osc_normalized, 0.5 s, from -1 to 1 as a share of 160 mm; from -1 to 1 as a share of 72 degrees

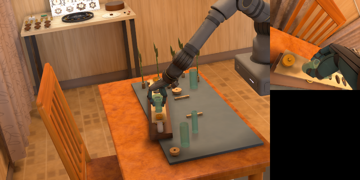R 577 159 132, 1 -2 -100, 87 -50 2, 22, tips 13 22 104, 17 55 105, 3 57 105. Base. Camera 752 1483 845, -6 -90 -43, -99 12 -11

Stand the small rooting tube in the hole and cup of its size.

[0.005, -0.004, -0.024, 0.000, 0.000, 0.000, 0.82, 0.000, 0.000, 0.000, 0.000, 0.000, 0.000, 0.000, 0.000, 0.000, 0.000, 0.000, 0.000]
